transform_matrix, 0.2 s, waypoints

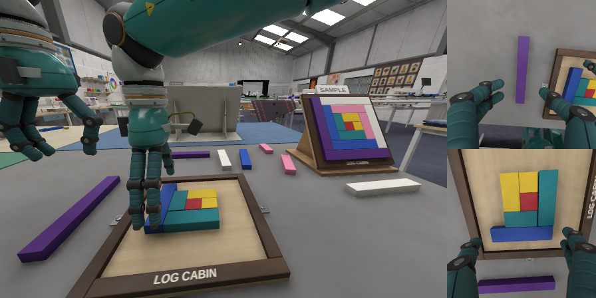R 425 155 55, 0 1 -100, -98 -22 -1, 126, tips 0 -75 145, 12 74 147, -12 74 147. L 415 317 131, 0 0 -100, 26 -96 0, 57, tips 0 38 145, 12 -36 147, -12 -37 147. Base. Camera 201 11 217, 94 11 -33, 11 -99 0
right matrix: 0.219 -0.976 0.004 0.425 -0.976 -0.219 0.005 0.155 -0.004 -0.005 -1.000 0.055; gripper: 0.126; thumb: 0.000 -0.075 0.145; index: 0.012 0.074 0.147; middle: -0.012 0.074 0.147
left matrix: 0.965 0.263 0.005 0.415 0.263 -0.965 -0.003 0.317 0.004 0.004 -1.000 0.131; gripper: 0.057; thumb: 0.000 0.038 0.145; index: 0.012 -0.036 0.147; middle: -0.012 -0.037 0.147
base: 0.000 0.000 0.000

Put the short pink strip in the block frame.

right matrix: 0.219 -0.976 0.004 0.426 -0.976 -0.219 0.005 0.152 -0.004 -0.005 -1.000 0.057; gripper: 0.123; thumb: 0.000 -0.069 0.145; index: 0.012 0.069 0.147; middle: -0.012 0.070 0.146
left matrix: 0.965 0.263 0.005 0.415 0.263 -0.965 -0.003 0.317 0.004 0.005 -1.000 0.131; gripper: 0.058; thumb: 0.000 0.038 0.146; index: 0.012 -0.037 0.147
